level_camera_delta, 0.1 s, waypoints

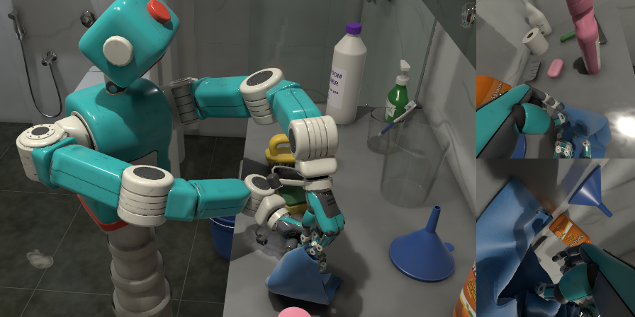R 118 593 523, 4 26 -97, 100 0 4, 23, tips 10 8 82, 10 53 83, 4 29 49, -6 27 44, -14 26 40. L 106 509 490, -32 95 -3, -63 -18 75, 0, tips 8 -26 81, 11 -36 82, 4 -30 42, -6 -28 37, -14 -28 34. Camera 654, 0 58 82, 100 -1 0

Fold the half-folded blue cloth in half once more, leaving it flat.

R502488502500499500501t500501500i500500500m500500500r500500500l500500500 L499501500t504487495i501510496m500500500r500500500l500501500
